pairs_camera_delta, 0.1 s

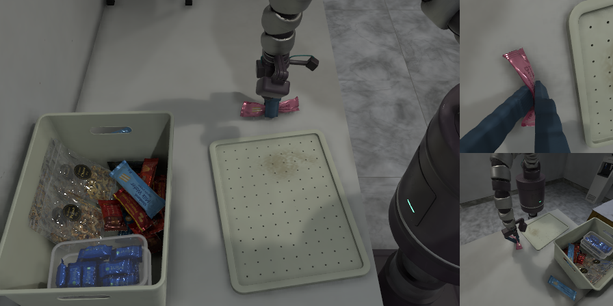R 114 -114 1279, 0 65 76, 6 76 -65, 3. Camera 956, 0 -61 -79

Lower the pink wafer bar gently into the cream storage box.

position x=+0 y=+1 z=+1 rotation rx=+0.0 ry=+0.1 rz=+0.0 grip=-1
